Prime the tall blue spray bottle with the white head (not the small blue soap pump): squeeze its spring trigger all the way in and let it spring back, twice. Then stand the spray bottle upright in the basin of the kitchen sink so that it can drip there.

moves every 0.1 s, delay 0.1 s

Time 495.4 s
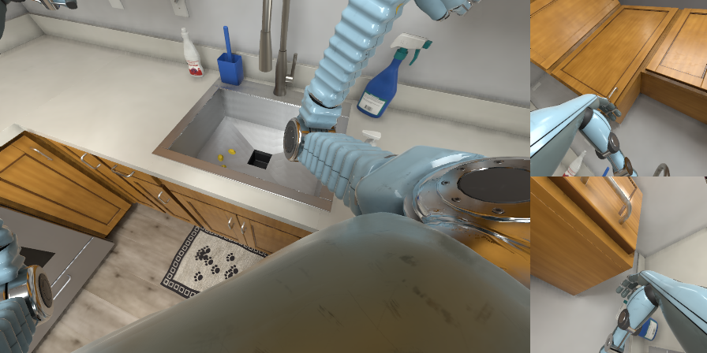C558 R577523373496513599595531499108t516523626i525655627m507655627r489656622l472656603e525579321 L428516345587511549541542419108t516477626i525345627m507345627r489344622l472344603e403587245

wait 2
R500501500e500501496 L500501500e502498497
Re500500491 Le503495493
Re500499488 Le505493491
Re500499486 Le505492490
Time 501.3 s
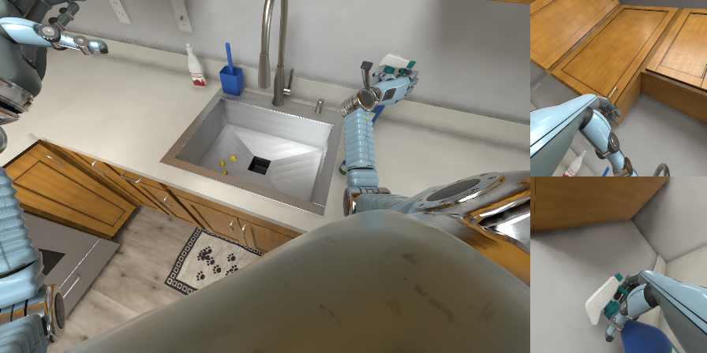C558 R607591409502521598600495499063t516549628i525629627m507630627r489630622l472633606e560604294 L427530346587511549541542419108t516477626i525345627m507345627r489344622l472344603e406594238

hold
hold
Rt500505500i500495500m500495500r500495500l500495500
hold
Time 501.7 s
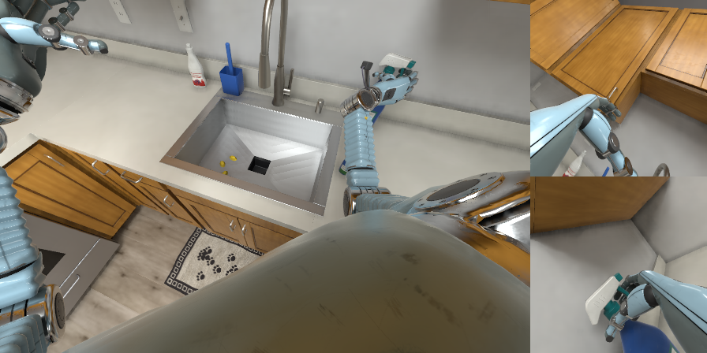C558 R607591409502521598600495499063t516549628i525629627m507630627r489630622l472633606e560604294 L427530346587511549541542419108t516477626i525345627m507345627r489344622l472344603e406594238

Rt500505500i500495500m500495500r500495500l500495500
Rt500505500i500495500m500495500r500495500l500495500
Rt500505500i500495500m500495500r500495500l500495500
Ri500495500m500495500r500495500l500495500
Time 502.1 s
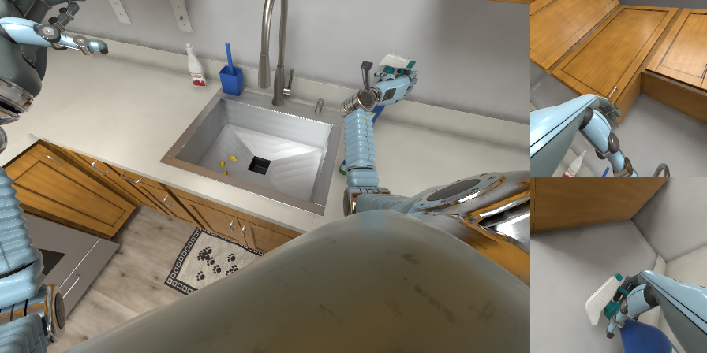C558 R607591409502521598600495499052t517555628i525623627m507624627r489624622l472627606e560604293 L427530346587511549541542419108t516477626i525345627m507345627r489344622l472344603e406594238

Rt500504499i500495500m500495500r500495500l500495500
Rt500503499i500495500m500495500r500495500l500495500
Rt500504499i500495500m500495500r500495500l500495500
Rt499499500i500495500m500495500r500495500l500495500
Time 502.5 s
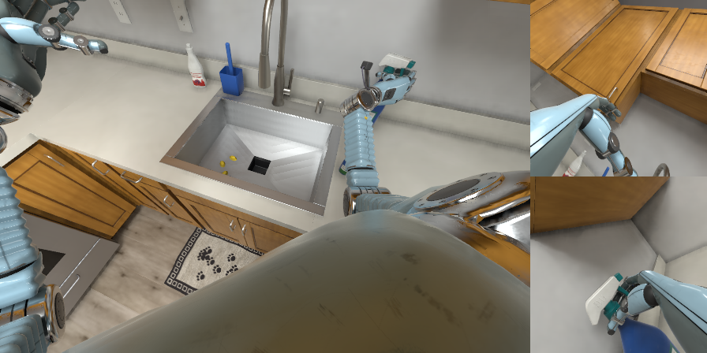C558 R607591409502521598600495499040t517560627i525616627m507617627r489618622l472620606e560604293 L427530346587511549541542419108t516477626i525345627m507345627r489344622l472344603e406594238

Ri500495500m500495500r500495500l500495500
Ri500495500m500495500r500495500l500495500
Ri500495500m500495500r500495500l500495500
Ri500495500m500495500r500495500l500495500
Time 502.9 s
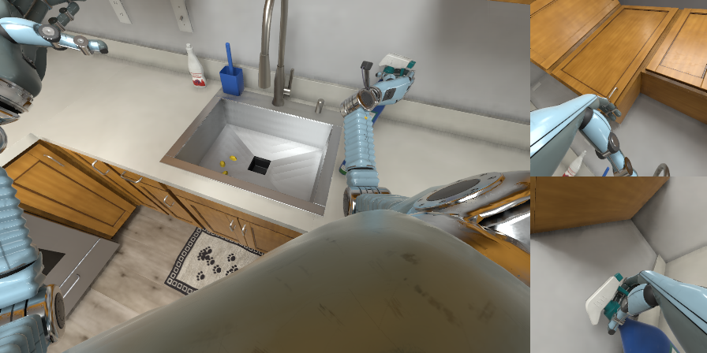C558 R607591409502521598600495499035t516559627i525610627m506611627r489611622l472614606e560604294 L427530346587511549541542419108t516477626i525345627m507345627r489344622l472344603e406594238

Ri500501500m500495500r500495500l500495500
Ri500501500m500495500r500495500l500495500
Rm500495500r500495500l500495500
Rt500502500i500498500m500499500l500497500
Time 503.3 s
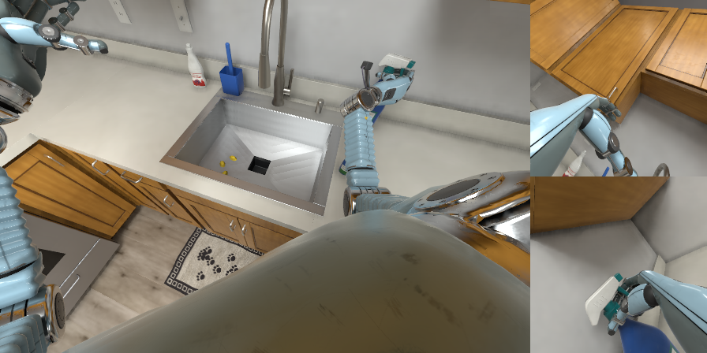C558 R607591409502521598600495499032t516559627i525609628m506605627r489605622l472607606e560604294 L427530346587511549541542419108t516477626i525345627m507345627r489344622l472344603e406594238

Rt501511500i499493499m500498499
Rt501519498i499488497m500495498r500497499
Rt501522496i499487496m500493497
Rt501520496r500496499
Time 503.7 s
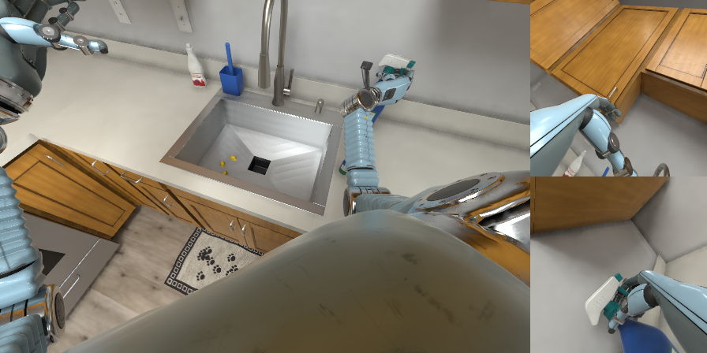C558 R607591409502521598600495499027t516562628i525608627m507605628r489603623l472604606e560604293 L427530346587511549541542419108t516477626i525345627m507345627r489344622l472344603e406594238

Rt501525494i498481496m499487497l500494500
R500497499
R499494497
R497488494t503522493i498485496m500490497
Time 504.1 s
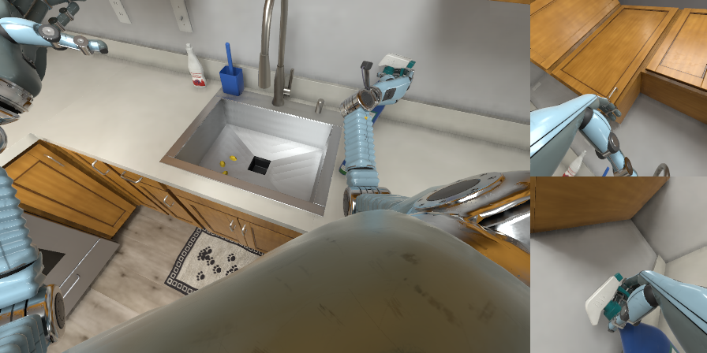C558 R607591409502521598600495499024t515564629i525606627m506603627r489602622l472600606e560604293 L427530346587511549541542419108t516477626i525345627m507345627r489344622l472344603e406594238

R496482491t504525493i498484496m500489497
R494479489
R493479487
R493482489
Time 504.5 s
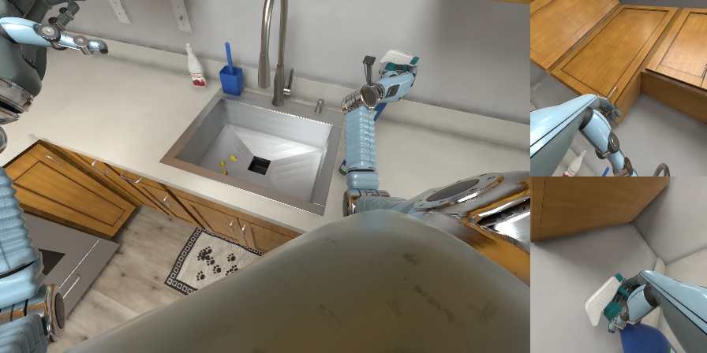C558 R605586406502521598600495499024t514563629i525605627m507603628r489602622l472599606e560605292 L427530346587511549541542419108t516477626i525345627m507345627r489344622l472344603e406593238

R495488492
R497494496
hold
hold
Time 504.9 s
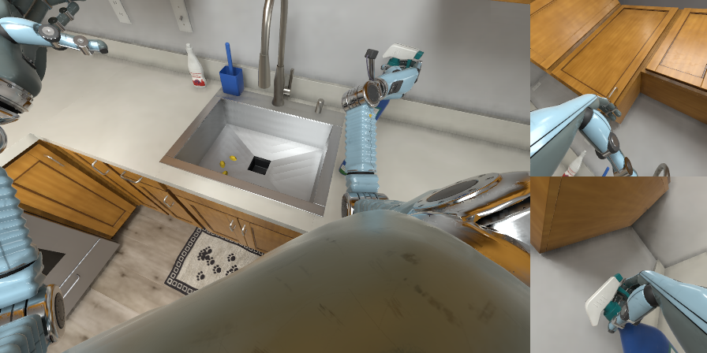C558 R603582403502521598600495499024t514563629i525605628m507603628r489602622l472599606e559606290 L427530346587511549541542419108t516477626i525345627m507345627r489344622l472344603e406594238

hold
hold
R499496498
hold
hold
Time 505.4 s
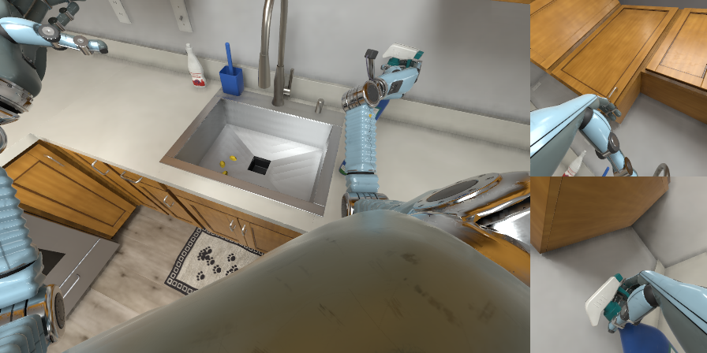C558 R603581403502521598600495499024t514563629i525605628m507603628r489602622l472599606e559606290 L427530346587511549541542419108t516477626i525345627m507345627r489344622l472344603e406593238

R496497497500497500500t505526493
R491496495500494500500
R484494493500490500500e510505485
R477493491501486500500e515505479
